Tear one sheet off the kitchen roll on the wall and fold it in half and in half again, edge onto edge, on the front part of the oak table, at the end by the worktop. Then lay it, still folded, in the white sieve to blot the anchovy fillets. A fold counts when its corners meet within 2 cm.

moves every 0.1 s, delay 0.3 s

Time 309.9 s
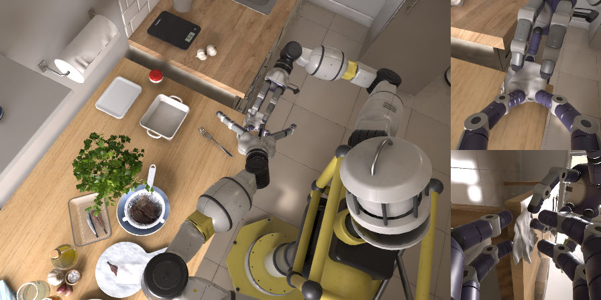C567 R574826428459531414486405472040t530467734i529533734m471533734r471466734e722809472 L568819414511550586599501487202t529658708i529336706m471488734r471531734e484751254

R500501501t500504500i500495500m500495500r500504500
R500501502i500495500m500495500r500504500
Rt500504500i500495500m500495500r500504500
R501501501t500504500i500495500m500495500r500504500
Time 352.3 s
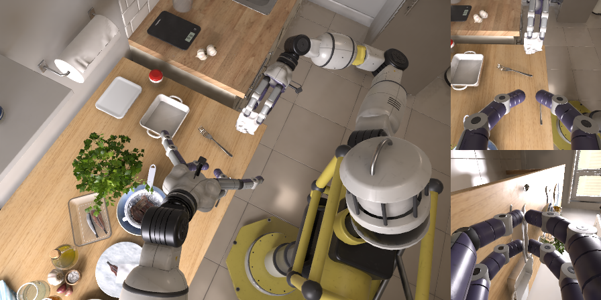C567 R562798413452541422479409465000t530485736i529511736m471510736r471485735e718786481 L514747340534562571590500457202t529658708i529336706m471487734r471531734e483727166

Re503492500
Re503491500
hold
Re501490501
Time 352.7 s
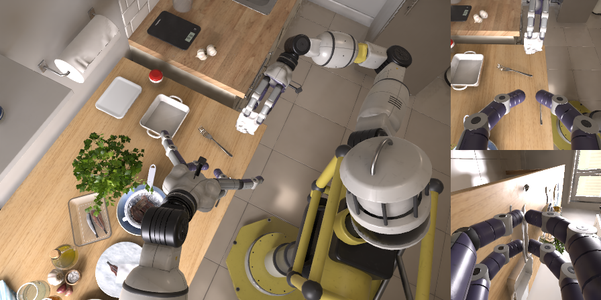C567 R562798413453540422479409466000t530485736i529511736m471510736r471485735e719781481 L514747340534562571590500457202t529658708i529336706m471487734r471531734e483727166

hold
Re500490501
hold
Re502492500
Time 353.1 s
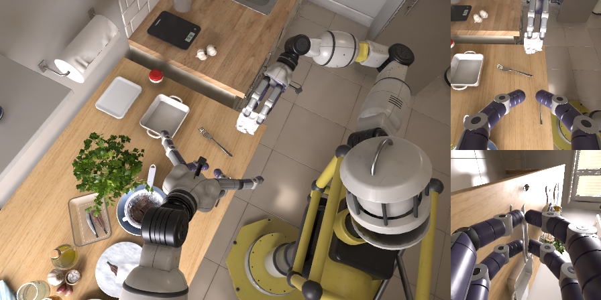C567 R562798413452540422479409466000t530485736i529511736m471510736r471485735e720778481 L514747340534562571590500457202t529658708i529336706m471487734r471531734e483727166

Re502491500
Re502491500
Re502493500
Re500491501
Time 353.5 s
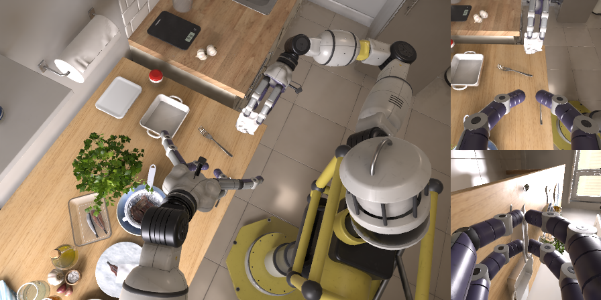C567 R562798413452540422479409466000t530485736i529511736m471510736r471485735e720775482 L514747340534562571590500457202t529658708i529336706m471487734r471531734e483727166

hold
Re501494500
Re502491500
Re501490500
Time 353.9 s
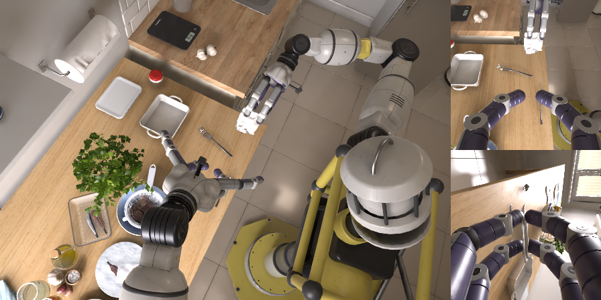C567 R562798413452540422479409465000t530485736i529511736m471510736r471485735e720770482 L514747340534562571590500457202t529658708i529336706m471487734r471531734e483727166

hold
Re501492500 Le501499500
hold
Re500492500 Le500501500
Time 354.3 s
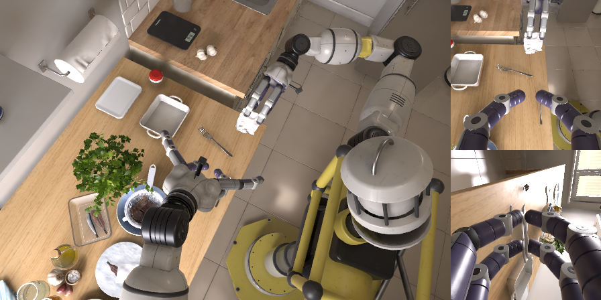C567 R562798413452541422479409465000t530485736i529511736m471510736r471485735e720767482 L515747340534562571590500457202t529658708i529336706m471487734r471531734e483727166

hold
R499500499e499491500 L500500499e500500501
R493497495 L496497493499500500500
R486496489 L490494485498500501500
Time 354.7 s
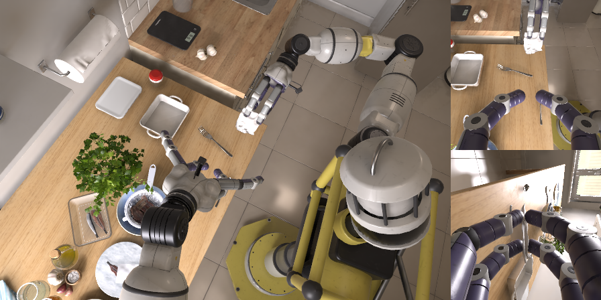C567 R562798413452540422479409466000t530485736i529511736m471510736r471485735e720765482 L514747340534562571590500457202t529658708i529336706m471487734r471531734e483727166

R476492481501499499500 L482490475497500501500
R468490474502499499500 L478487468497500502500
R463489471 L473485462496500502500e509496478
R460487468502500500500 L472483458495501502500e510493479
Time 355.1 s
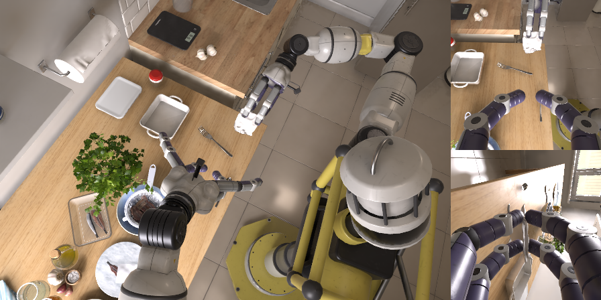C567 R559797411452541422479409466000t530485736i529511736m471510736r471485735e717762483 L512745336533563570590500457202t529658708i529336706m471487734r471531734e484727164

R460487468502500500500 L472483459494501502500e509493482
R459487468501500500500 L471484459494500503500e509492485
R459487468501500500500 L471483458494500503500e509493486
R459487467501500500500 L471482457494500503500e508493488
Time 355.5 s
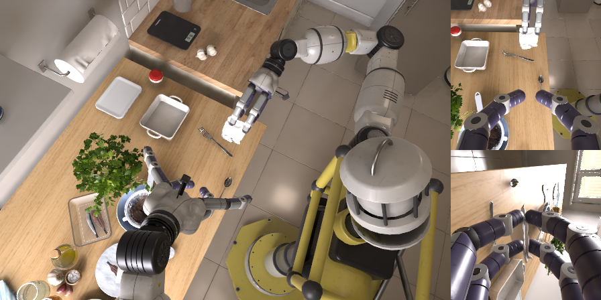C567 R544792398455544422478410462000t530485736i529510736m471510736r471485735e697764491 L502739320532567567590501457202t529658708i529336706m471487734r471531734e488726154

R460488465501501500500 L471483458493500503500e508491490
R463490462501503500500 L471483458493500503500e508490491
R469493458501505500500 L471483458493500503500e507491493
R473496454500506501500 L471483459494500503500e506491495
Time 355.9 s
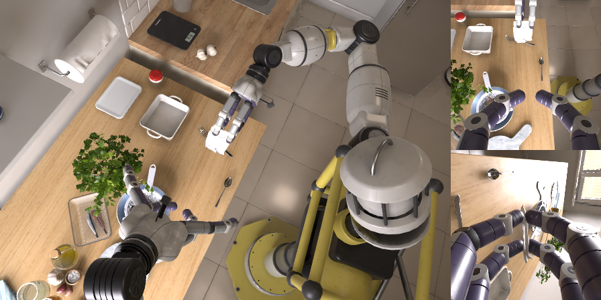C567 R530788385457546423477411460000t530485736i529510736m471510736r471484735e671764496 L492733304530572563590501457202t529658708i529336706m471487734r471531734e492725147

R477498453500507501500 L474485462494500503500e506491496
R479499452500508501500 L476486465494499503500e505491498
R480499452501508501500e454482491 L482489473495499502500e504491500
R480499452501508501500e451480488 L488493482496500502500
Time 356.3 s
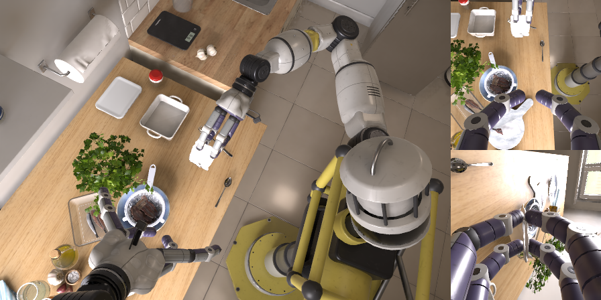C567 R513784365455548425474412459000t530485736i529510736m471510736r471484735e647760495 L478725282527578557590500456202t529658708i529336706m471487734r471531734e495722143

R479500451501508501500e446477483 L493497492
R479499452501508501500
R479500451500508500500 L500500500
R479500452500509500500
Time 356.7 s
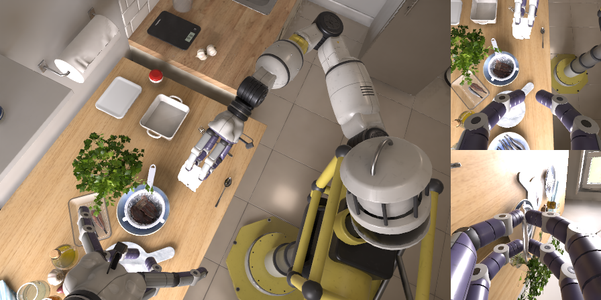C567 R504784343447549431469413461000t530485736i529510736m471510736r471484735e625753491 L470720270526581553590500457202t529658708i529336706m471487734r471531734e497720141

R482502459501513501500
R485504469500517502500
R489504481499519502500
R492504488499519502500e458504470
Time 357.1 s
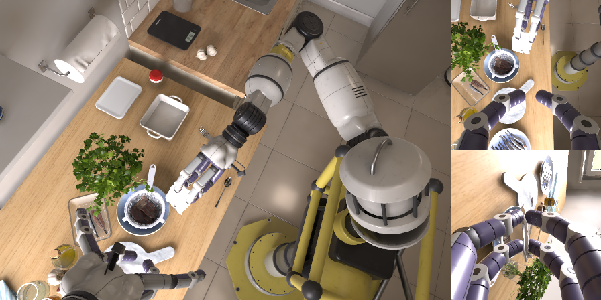C567 R495784322440550438464414464000t530485736i529510736m471510736r471484735e600746479 L470720269525582552590500457202t529658708i529336706m471487734r471531734e497719142

R493505491500518502500
R493505491500519502500
R492506492500519502500
R490506493500519502500
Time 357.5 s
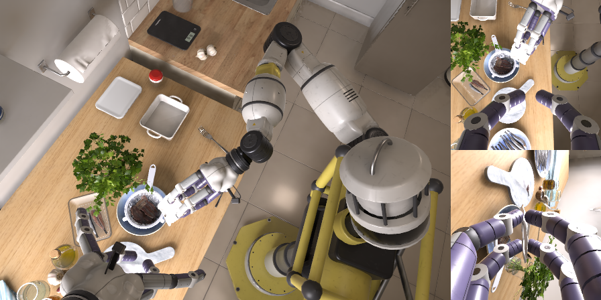C567 R490786313426550455457413475000t530485736i529510736m471510736r471484735e580748465 L470720269525582551590500457202t529658708i529336706m471487734r471531734e497719142

R487507494501519502500
R484508495501519503500e462493448
R480508497501520503500e466485448
R477507499501520503500e469488446
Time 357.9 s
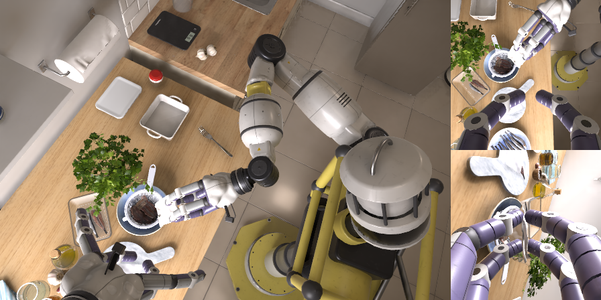C567 R486788310416548475454412488000t530485736i529510736m471510736r471484735e563749449 L470720269525582551590500457202t529658708i529336706m471487734r471531734e497719142

R475507500501519503500e473496450
R473508501501518503500e476502452
R471507504501513503500e485503469
R470505507502507503500e493503485
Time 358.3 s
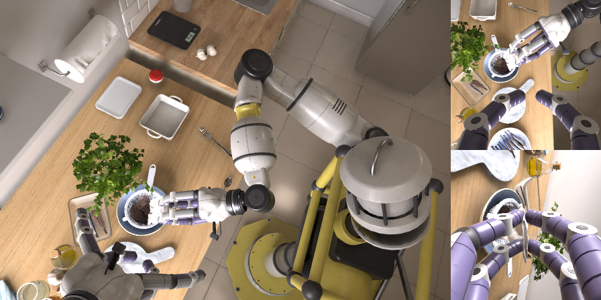C567 R478791309410544499456410500000t530485736i529511736m471510736r471484736e550746428 L470720269525582551590500457202t529658708i529336706m471487734r471531734e497719142

R473504510e499503499
R479502508500501502500e501502503 L500500501
R489501505
R496501503
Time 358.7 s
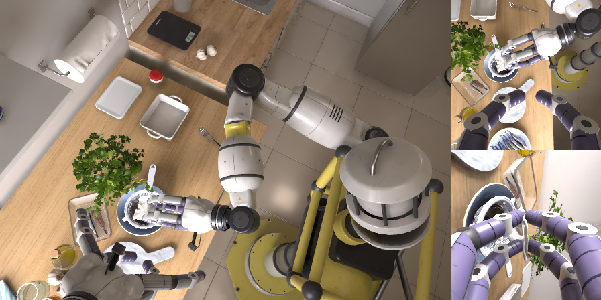C567 R467794310410541515459409507000t530485736i529511736m471510736r471484736e543747414 L470720269525582551590500457202t529658708i529336706m471487734r471531734e497719142

hold
R500500502
hold
hold
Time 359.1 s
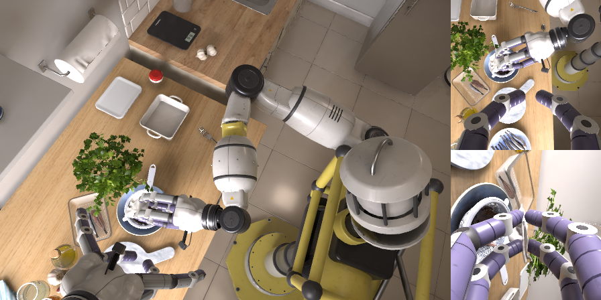C567 R460794312410539517461408508000t530485736i529511736m471510736r471484736e543748414 L470720269525582552590500457202t529658708i529336706m471487734r471531734e497719142

hold
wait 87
R495501500501500502500
R490502501501499503500
R487505501501499503500
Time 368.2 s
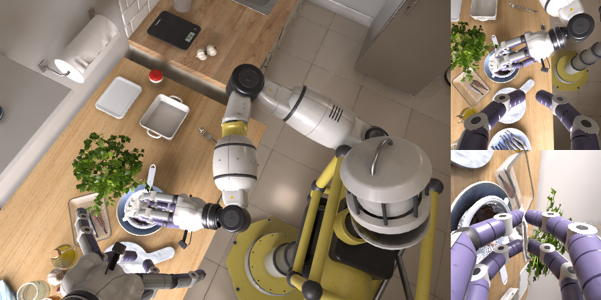C567 R460794312410539517462408508000t530485736i529510736m471510736r471484736e543748415 L470720269525582552590500457202t529658708i529336706m471487734r471531734e497719142

R488507502
R494510502499500497500
R501511501498500493500e501503503
R505510501497500490500e502499504
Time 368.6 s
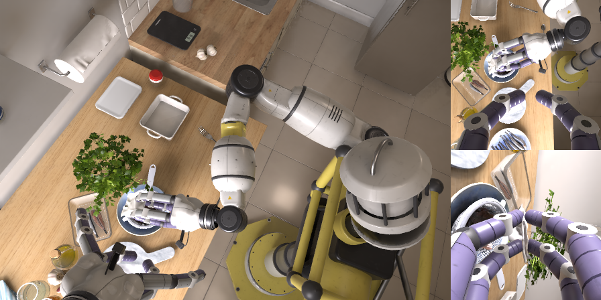C567 R457795312408536517464407507000t530485736i529511736m471510736r471484736e543749415 L470720269525582552590500457202t529658708i529336706m471487734r471531734e497719142

R507508501497500489500
R507507501497500488500
R507508501498500488500
R506506501498500489500
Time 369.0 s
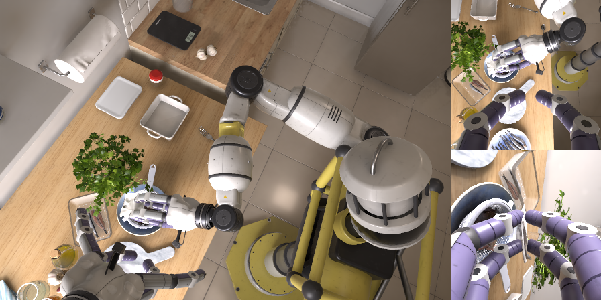C567 R456800313412544517457410508000t530485736i529510736m471510736r471484736e543750415 L470720269525582552590500457202t529658708i529336706m471487734r471531734e497719142

R504505500497500489500
R504505501497500488500
R504505501497500489500e501499502
R503505501498500490500
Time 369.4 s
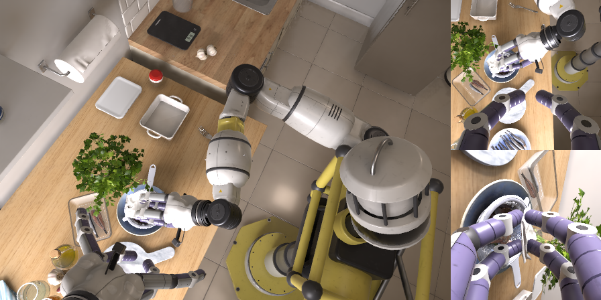C567 R459804313420559515442419510000t530485736i529510736m471510736r471484736e544751417 L470720269525582552590500457202t529658708i529336706m471487734r471531734e497719142

R502503500498500492500
R501503500499500495500
R501501500
hold
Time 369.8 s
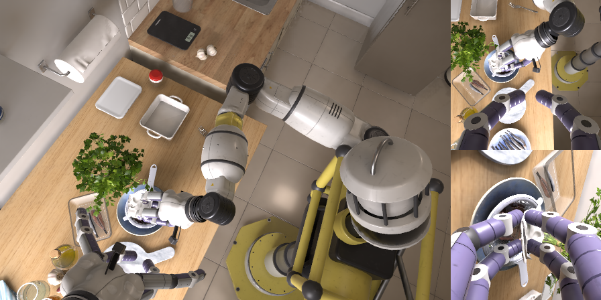C567 R461806313431571513430430513000t530485736i529510736m471510736r471484736e544751418 L470720269525582552590500457202t529658708i529336706m471487734r471531734e497719142

hold
hold
hold
hold
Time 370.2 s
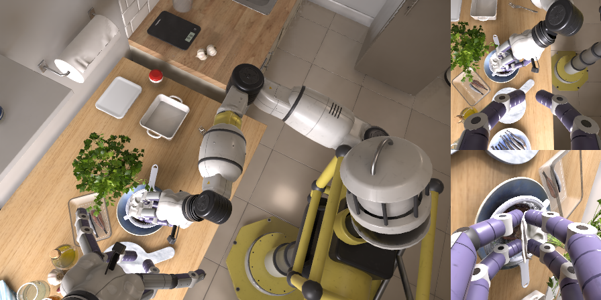C567 R462807313435575512427433513000t530485736i529510736m471510736r471484736e544752418 L470720269525582552590500457202t529658708i529336706m471487734r471531734e497719142

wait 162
R500500500499500498500
R499499500499500496500
R499498500499500495500
R499499500499500495500
R500499500499500496500
